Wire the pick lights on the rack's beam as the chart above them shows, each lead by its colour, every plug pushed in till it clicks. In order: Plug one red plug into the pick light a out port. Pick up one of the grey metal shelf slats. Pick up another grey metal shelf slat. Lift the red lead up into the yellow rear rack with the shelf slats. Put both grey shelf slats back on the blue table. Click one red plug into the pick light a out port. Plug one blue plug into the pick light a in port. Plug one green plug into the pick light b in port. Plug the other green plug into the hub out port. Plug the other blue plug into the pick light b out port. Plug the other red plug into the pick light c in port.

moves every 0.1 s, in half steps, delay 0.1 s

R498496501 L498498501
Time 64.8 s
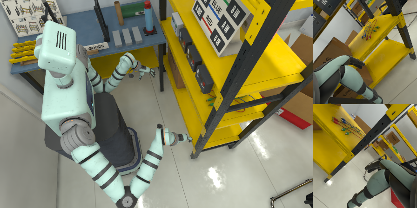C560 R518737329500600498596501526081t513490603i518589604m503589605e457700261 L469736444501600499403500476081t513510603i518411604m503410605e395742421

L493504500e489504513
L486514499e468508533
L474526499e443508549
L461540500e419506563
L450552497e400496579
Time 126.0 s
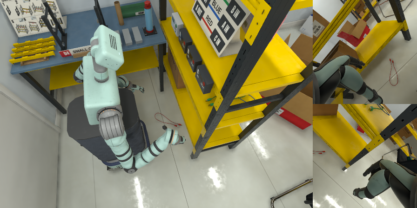C560 R517775338475596492593526526025t513513605i513566605m505536563e449759303 L443809460501600499403501477081t513510603i518411604m503410605e350741450

hold
hold
hold
hold
hold
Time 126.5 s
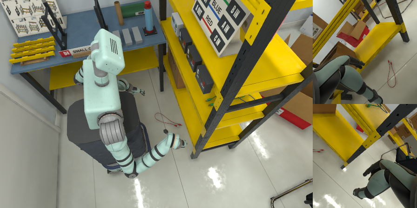C560 R518775334475596492593526526025t513513605i513566605m505536563e450759298 L444810456501600499403501477081t513510603i518411604m503410605e351741445

hold
hold
hold
R498498501 L498500501
R497506499e505502485 L497506499e501506497
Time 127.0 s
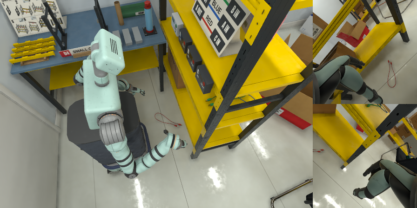C560 R518775333475596492593526526025t513513605i513566605m505536563e450759298 L444810456501600499403501477081t513510603i518411604m503410605e351741445

R497520499e511508471 L497518499e503516494
R500534500501500502500e517520465 L497530499e503528494
R500542500e517526462 L497540499499500503500e506534494
R498550501e515528461 L498550501e508538493
R498550501500500500500e514528464 L500550500e509536495
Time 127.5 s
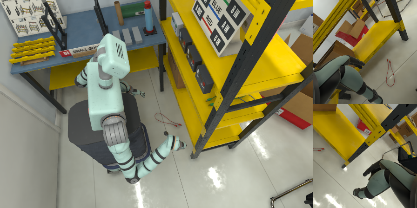C560 R518783333474596492593527526025t513513605i513566605m505536563e452763291 L443817456500600498403499477081t513510603i518411604m503410605e352746443

R497542499e517528469 L497542499e505532497
R499536498500500500500e520528470 L497538499e503530498
R499538498e521526472 L498538501e505532497
R498538501e521526472 L498538501e505532497
R498538501e522524471 L500540500e507532496
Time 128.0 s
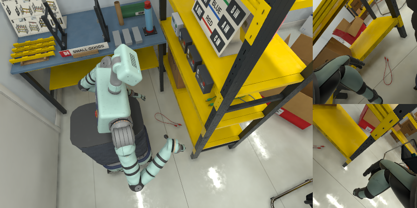C560 R517797333473596491593528526025t513513605i513566605m505536563e457770282 L443831456499600498403499477081t513510603i518411604m503410605e354756442

R500538500e524520470 L500538500e507532496
R500534500e525518472 L497534499e506528499
R497534499e525514472 L497536499e506528499
R497542499501500502500e523520475 L500538500e508530498
R496556500499500505500e518536487 L501536502e508530498
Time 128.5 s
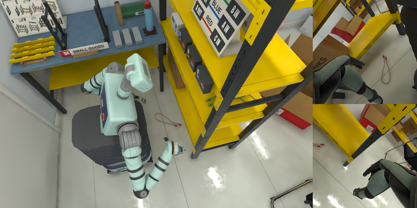C560 R517808333474596491593528526025t513513605i513566605m505536563e463776274 L443842456499600498403499477081t513510603i518411604m503410605e355764442

R496564500498500508500e514546496 L501532502e508526498
R495552499498500508500e514544496 L501522502501500497500e505520497
R495528499e512530497 L501510502e502512496
L500500500501500497500
L500498500
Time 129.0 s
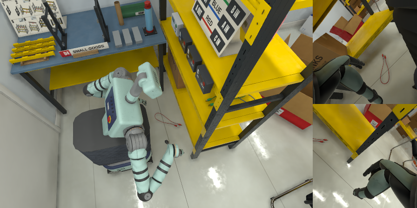C560 R516822333468594490591533525025t513513605i513566605m505536563e467786271 L444849456500600499403500477081t513510603i518411604m503410605e357769441

hold
R498502501
hold
R500496500 L498498501
R500484500e512468488 L500488500e500496500
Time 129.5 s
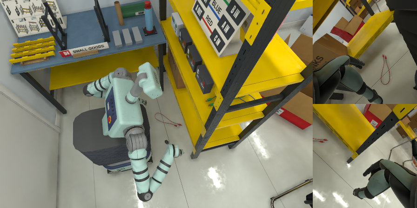C560 R516822333468594490591533525025t513513605i513566605m505536563e467786271 L444849456501600499403501477081t513510603i518411604m503410605e357770441

R498472501e518436480 L500474500501500497500e496490498
R498460501501500497500e514424485 L500464500e494482497
R498452501e512422488 L498456501e495478499
R500444500e515416489 L500448500e492472498
R500444500e511422491 L500446500e493472500
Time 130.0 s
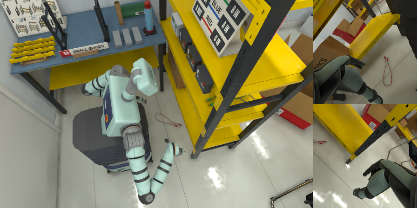C560 R517814333470595490591532525025t513513605i513566605m505536563e471769267 L444841456503600499403502477081t513510603i518411604m503410605e355765440

R498452501e503436498 L498454501500500500500e493474500
R498458501e498446501 L498460501e496476500
R498458501e497448502 L498460501e497476499
R498458501e497448502 L497458499e497474499
R500458500e497448502 L497458499e497472499
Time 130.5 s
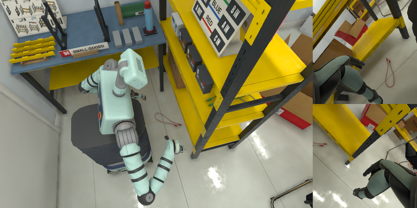C560 R517800333469595491591532525025t513513605i513566605m505536563e472751266 L444828456503600499403503477081t513510603i518411604m503410605e353757440

R498456501e497446502 L498456501e497472499
R498458501e495448503 L498458501e497472499
R497458499e495450503 L498460501e497472499
R497460499e497452502 L497460499e497472499
R498462501e498454504 L497462499e499474498
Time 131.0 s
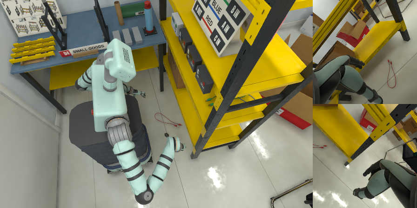C560 R517789333469595491591532525025t513513605i513566605m505536563e471736267 L444817456503600499403502477081t513510603i518411604m503410605e352748439

R498464501e498454504 L498462501498500501500e500474500
R500464500500500500500e498454504 L498464501499500503500e500474500
R498472501499500503500e497458506 L497472499e502474499
R496484500e499470505 L497484499e502480499
R498494501 L496494500
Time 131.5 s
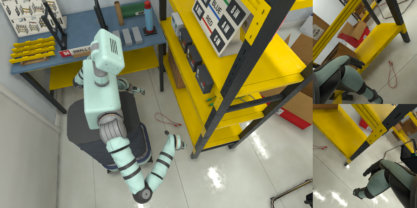C560 R517780333468594490591533525025t513513605i513566605m505536563e470723268 L444807456502600499403501477081t513510603i518411604m503410605e351740439

hold
R500496500
L500496500
hold
L502494503500500500500
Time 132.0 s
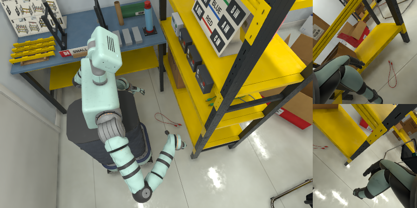C560 R516780333468594490591534525025t513513605i513566605m505536563e470721268 L444807456501600499403501477081t513510603i518411604m503410605e351739439

L510486513501500502500e506506522
L520478523503500501500e511510538
L533468536505500501500
L542458548508500502500
L547450556510500501500
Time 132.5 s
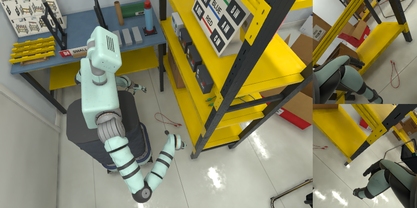C560 R516780333468594490591534525025t513513605i513566605m505536563e470721268 L448803461500600501403500477081t513510603i518411604m503410605e354742445

L548446562510500501500
L544446564511500503500
L536446565511500503500
L527446566511500503500
L519450565511500503500
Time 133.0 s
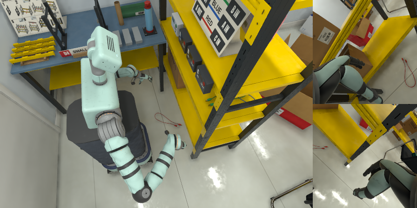C560 R516780333468594490591534525025t513513605i513566605m505536563e470721268 L461789478498599511403500477081t513510603i518411604m503410605e366749457

L512450565512500500500
L506448566512498500500
L498448564511498503500
L490450562514500504500
L481448562516500504500
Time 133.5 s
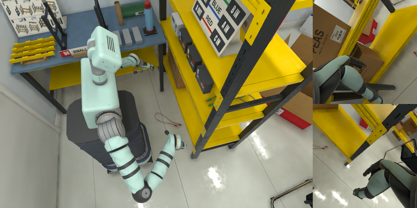C560 R516780333468594490591534525025t513513605i513566605m505536563e470721268 L464775497495598521403500476081t513510603i518411604m503410605e371747471

L475446563516500504500
L473446564516500504500
L473446564516500504500
L471448565516500504500
L468452568516498504500
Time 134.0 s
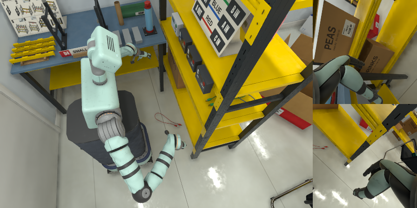C560 R516780333468594490591534525025t513513605i513566605m505536563e470721268 L458760515492593535403500477081t513510603i518411604m503410605e368738482

L467458570518498503500
L464464570515500503500
L459466568511500503500
L456468567511500503500
L451472568510500501500e478478499
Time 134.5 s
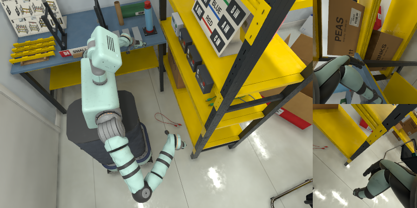C560 R516780333468594490591534525025t513513605i513566605m505536563e470721268 L448749535489587547403500476081t513510603i518411604m503410605e361728488

L447476563508500502500
L449480555508498502500
L456486547
L465492535504500500500
L475494521
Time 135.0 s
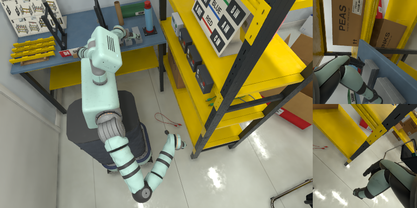C560 R516780333468594490591533525025t513513605i513566605m505536563e470721268 L435743551487584553403500476081t513510603i518411604m503410605e355721487

L489494509503500501500
hold
L499498498
hold
hold
hold
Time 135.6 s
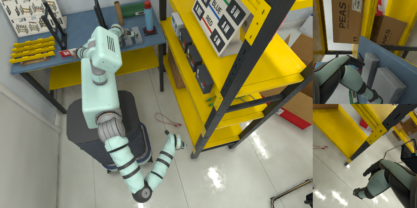C560 R516780333468594490591533525025t513513605i513566605m505536563e470721268 L432743554487583554403500477081t513510603i518411604m503410605e354720486

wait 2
L513496502495500499500t500497501i500503501m500504500
L529496506487500498500t500495501i500505501m500505500
L544496509481500495500m500505500
L551494512475498494500m500501500e543488547
L544494512473500493500t500492501i500504501m500502500
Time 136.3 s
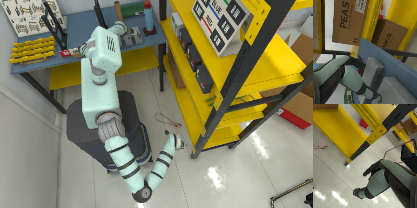C560 R516780333468594490591534525025t513513605i513566605m505536563e470721268 L440743556489589544403500476077t513506604i518416605m503415605e358718492

L533496509474500492500t500499500i500501500
L521502504477500493500t500494501i500504501m500503500
L510508501483500494500t500502499i500499499m500501500
L504522500491500496500
L502532499
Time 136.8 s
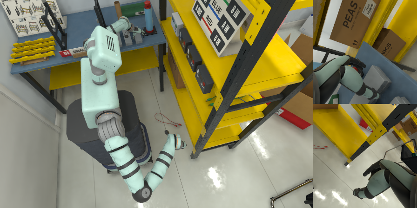C560 R516780333468594490591534525025t513513605i513566605m505536563e470721268 L447746558494597525403500476071t513501605i518419606m504418605e366715500

L500522500t500502500i500499500
L499504498500500500500
hold
L499496498
Lt500497500i500503500m500503500
Lt500495500i500505500m500505500
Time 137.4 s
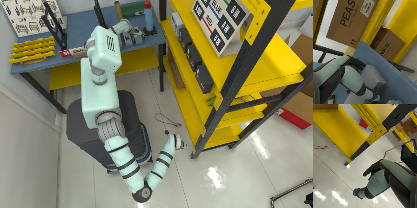C560 R516780333468594490591533525025t513513605i513566605m505536563e470721268 L447750558494597524403500476074t513504604i518417605m504418605e367718500

Lt500495500i500505500m500505500
Lt500495500i500505500m500505500
Lt500495500i500505500m500505500
Lt500495500i500505500m500505500
Lt500495500i500505500m500505500
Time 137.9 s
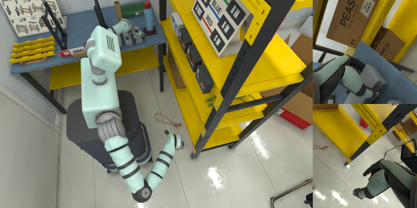C560 R516780333468594490591533525025t513513605i513566605m505536563e470721268 L447750558494597524403500476058t513497604i518426605m504426605e367718500

Lt500495500i500505500m500505500
Lt499500500i500501500m500505500
Lt500497500i500502500m500501500
Lt500491500i500505500m500501500
Lt501485499i500508499m500503499
Lt501485499i500508499m500504499
Lt501484499i500510499m500506499
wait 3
L497494499
L497492499
L497492499
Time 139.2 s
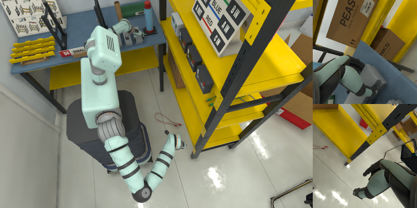C560 R516780333468594490591534525025t513513605i513566605m505536563e470721268 L447750558494597524403500476051t513493605i518429605m504430605e367718500

L497490499
hold
L496494498
hold
L499496498
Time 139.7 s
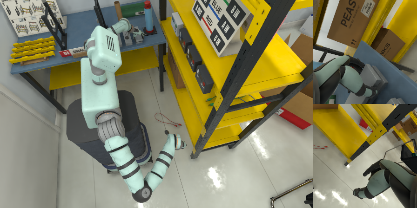C560 R516780333468594490591534525025t513513605i513566605m505536563e470721268 L447749558494597524403500476051t513493605i518429605m504430605e367717500

hold
hold
L501494490
L503494482
L505496474
L506498466
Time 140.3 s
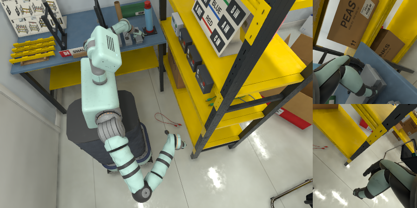C560 R516780333468594490591534525025t513513605i513566605m505536563e470721268 L448749555494597524403500476051t513493605i518429605m504430605e366717499

L508498465
L508498470
L508498470
L507498468
L507498468
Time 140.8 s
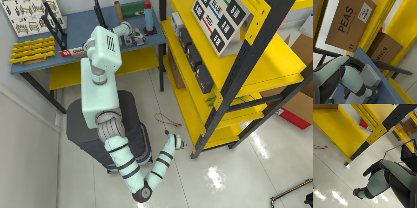C560 R516780333468594490591534525025t513513605i513566605m505536563e470721268 L450749547494597524403500476051t513493605i518429605m504430605e364717498

L506498471e500510496
L504502479
L504506486t500489500i499507500m500504500
L502502492t500496500i500502500m500501500
Lt500501500i500499500m500499500
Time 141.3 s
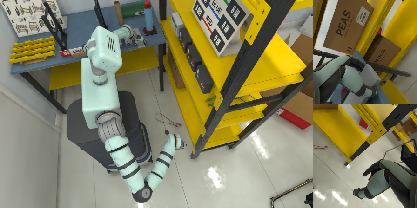C560 R516780333468594490591533525025t513513605i513566605m505536563e470721268 L452750541494597524403500476052t513494605i518429605m504430605e364719497

Li500499500m500499500
Lt501501500i500498500m500498500
Lt501502500i500498500m500497500
Lt500506500i500494500m500494500
Lt500509500i500490500m500490500
Lt500507500i500492500m500492500
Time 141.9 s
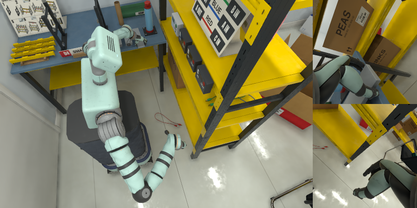C560 R516780333468594490591534525025t513513605i513566605m505536563e470721268 L452750541494597524403500476060t513497605i518425605m504425605e364719496

Lt500503500
hold
hold
L497486499
L498476501
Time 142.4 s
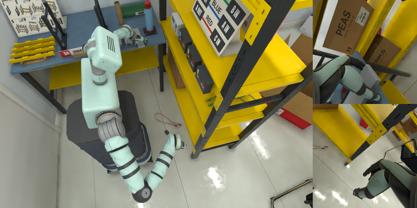C560 R516780333468594490591534525025t513513605i513566605m505536563e470721268 L452750541494597524403500476074t513504605i518417605m503417605e364719496

L498470501
L497468502
L486476508
L475490512
L458494515
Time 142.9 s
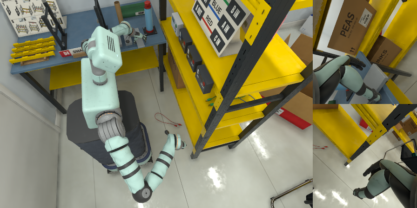C560 R516780333468594490591534525025t513513605i513566605m505536563e470721268 L450744542494597524403500476074t513504605i518417605m503417605e363715498

L445496516
L438496520
L432494523
L435496524e475504473
L443496522500500500500
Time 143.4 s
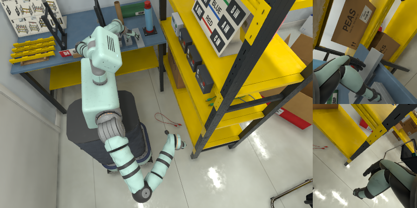C560 R516780333468594490591533525025t513513605i513566605m505536563e470721268 L434743548495597524403501476074t513504605i518417605m503417605e355714491

L459498517
L474502511
L485514506
L493526504
L497526502
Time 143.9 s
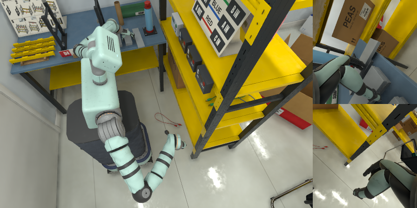C560 R516780333468594490591533525025t513513605i513566605m505536563e470721268 L426746552495597524403501476074t513504605i518417605m503417605e352716487

L500520500
L500510500
L499502498
hold
hold
Lt500498500i500503500m500503500
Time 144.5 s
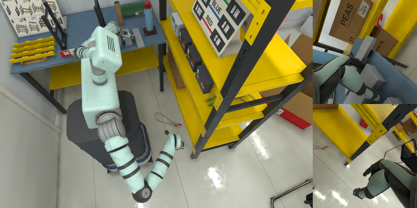C560 R516780333468594490591533525025t513513605i513566605m505536563e470721268 L426750552495597524403500476074t513504605i518417605m503417605e353719486

Lt500495500i500506500m500505500
Lm500505500
Lt500496500i500505500m500505500
Lt500496500i500506500m500505500
Lt500496500i500506500m500505500
Lt500496500i500506500m500505500
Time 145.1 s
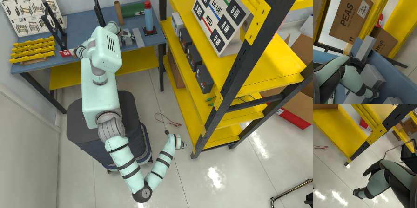C560 R516780333468594490591534525025t513513605i513566605m505536563e470721268 L426750552495597524403500476060t513498605i518426605m504425605e353719486

Lt500496500i500506500m500505500
Lt500501500i500501500m500505500
Li500499500m500505500
Lt500496500i500502500m500500499
Lt500489500i500506500m500501500
Lt500483499i500510499m500503499
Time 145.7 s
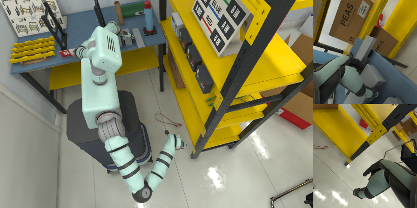C560 R516780333468594490591533525025t513513605i513566605m505536563e470721268 L426750552495597524403500476054t513496605i518430605m504430605e353719486

Lt500485499
Lt501485499i500510499m500506499
L499496498
L500492493
L502488487
L504490479
L506496471
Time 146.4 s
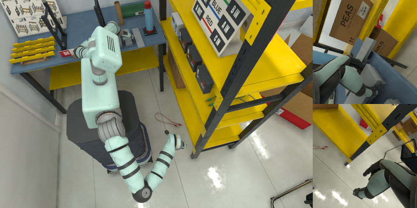C560 R516780333468594490591534525025t513513605i513566605m505536563e470721268 L427749551494597524403500476051t513494605i518431605m504431605e352718486

L506496466
L508496465
L508496465e496508486
L508496465
L507496468
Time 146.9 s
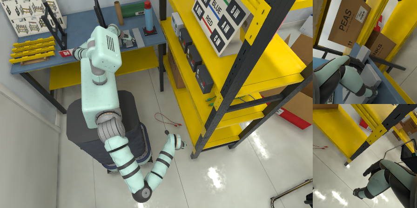C560 R516780333468594490591533525025t513513605i513566605m505536563e470721268 L429749542495597524403501476051t513494605i518431605m504431605e350719482

L505498469
L505500476
L503502485t500489500i499508500m500504500
L501502490t500496500i500503500m500501500
Lt500501500i500499500m500499500
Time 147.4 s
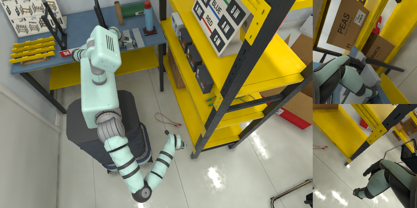C560 R516780333468594490591534525025t513513605i513566605m505536563e470721268 L430750535495597524403500476052t513495605i518431605m504430605e349720480

Lt500501500
Lt500501500i500498500m500498500
Lt500502500i500498500m500497500
Lt500505500i500493500m500493500
Lt500509500i500489500m500489500
Lt500506500
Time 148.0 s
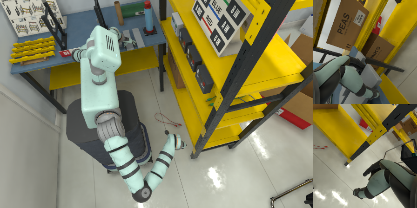C560 R516780333468594490591534525025t513513605i513566605m505536563e470721268 L431750535495597524403500476063t513500605i518424606m504424605e349720480

hold
hold
hold
L499478498t500495500i500505500m500505500
L500460496t500490500
L500452488t499496500i500504500m500505500
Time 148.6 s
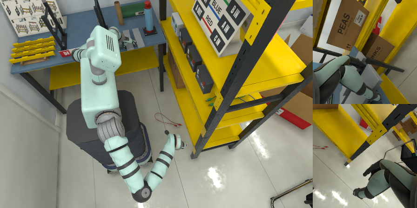C560 R516780333468594490591534525025t513513605i513566605m505536563e470721268 L431748535495597524403500476072t513503605i518419606m504418605e348719480

L505450481t499497500i500504500m500505500
L520470467t500497500i500504500m500505500e501488513
L539494456t500497500i500501500m500501500
L560506449t500500499i500501500m500502500
L575510442t500500499m500501500e544514544
